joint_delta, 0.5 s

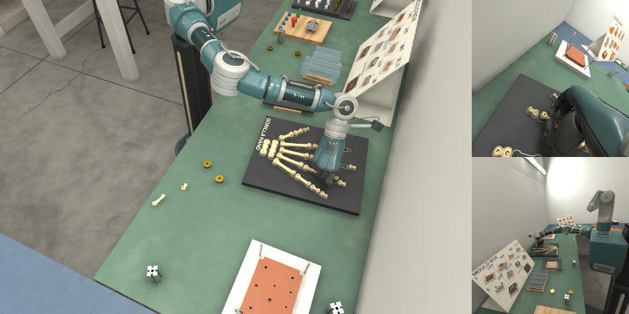R joints 88 27 -101 57 57 -86 115, 720 -262 28, 13 2 -99, 21 -98 1, 0, tips 18 36 106, 19 53 108, 6 45 63, -10 43 56, -22 42 51. Torso joints 656. Base. Camera 845 -866 877, -38 47 -80, 79 62 -1

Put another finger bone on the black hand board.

R496462500429518480438500t501506497i501493496m500500500r500500501l500500500 B500500500
